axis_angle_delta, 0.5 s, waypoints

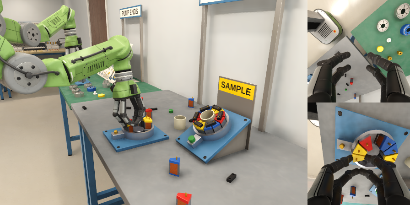R 434 -141 948, 5 -20 -98, 97 25 0, 22, tips 18 -19 147, 18 20 146, -18 6 142, -18 -6 142. L 387 458 1079, 11 -9 -99, 64 77 0, 40, tips 18 28 147, 18 -28 147, -18 -28 146, -18 28 147. Base. Camera 143 -831 1263, 46 83 -31, 87 -48 -1

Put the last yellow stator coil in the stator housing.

right position: 0.0 0.0 -0.2; rotation: 0.73 -0.23 0.64 0.1; gripper: 0.9; thumb: 0.0 -0.1 0.0; index: 0.0 -0.1 0.0; middle: 0.0 -0.1 0.0; ring: 0.0 0.0 0.1
left position: 0.0 0.0 0.0; gripper: 4.0; thumb: 0.0 0.0 0.0; index: 0.0 0.0 0.0; middle: 0.0 0.0 0.0; ring: 0.0 -0.1 0.0
base: 0.0 0.0 0.0
